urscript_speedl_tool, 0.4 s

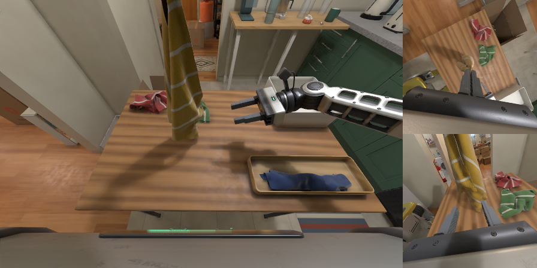R 111 307 303, -95 31 -3, -3 0 100, 53. L -44 12 296, -26 94 22, 64 0 77, 2. Base. Head 0 54. Camera 1339, 0 81 58, 100 0 0

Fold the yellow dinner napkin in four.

speedl(in_tool([-0.003, 0.076, 0.060, 0.44, 0.15, -0.10]), a=5) # right
rq_move(151) # right
speedl(in_tool([0.000, 0.000, 0.000, 0.00, 0.00, 0.00]), a=5) # left
rq_move(248) # left
set_base([0.000, 0.000, 0.000])
set_head([0.00, 0.00])
